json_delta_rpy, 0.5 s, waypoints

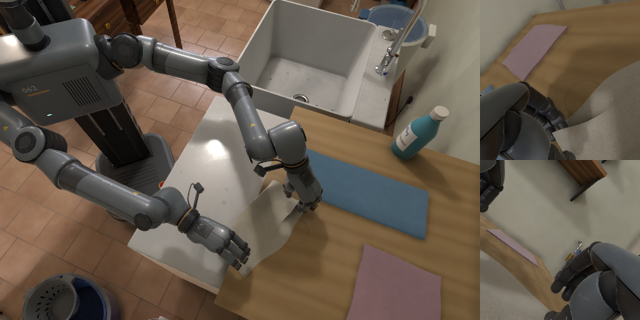R 733 316 923, 56 37 -74, 61 42 67, 23, tips 17 27 123, 25 66 125, 6 67 124, -14 67 121. L 662 513 925, -10 -4 -99, -92 -38 11, 23, tips 17 -27 124, 25 -66 124, 6 -67 124, -14 -67 121. Camera 852 262 1665, -43 19 -88, 38 92 1

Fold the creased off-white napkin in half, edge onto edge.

{"right": {"position": {"x": 4.1, "y": 1.8, "z": 25.3}, "rotation": {"roll": 2.0, "pitch": -2.9, "yaw": 0.2}, "grip": 0.40, "thumb": {"thumb_x": -0.1, "thumb_y": -7.1, "thumb_z": 0.0}, "index": {"index_x": 0.3, "index_y": 8.2, "index_z": 0.0}, "middle": {"middle_x": 0.0, "middle_y": 8.2, "middle_z": 0.0}, "ring": {"ring_x": -0.3, "ring_y": 8.2, "ring_z": 0.0}}, "left": {"position": {"x": 15.6, "y": 6.3, "z": 25.8}, "rotation": {"roll": 0.0, "pitch": 0.1, "yaw": 0.0}, "grip": 0.39, "thumb": {"thumb_x": 0.0, "thumb_y": 7.8, "thumb_z": 0.0}, "index": {"index_x": 0.4, "index_y": -7.5, "index_z": 0.0}, "middle": {"middle_x": 0.0, "middle_y": -7.5, "middle_z": 0.0}, "ring": {"ring_x": -0.4, "ring_y": -7.5, "ring_z": 0.0}}}
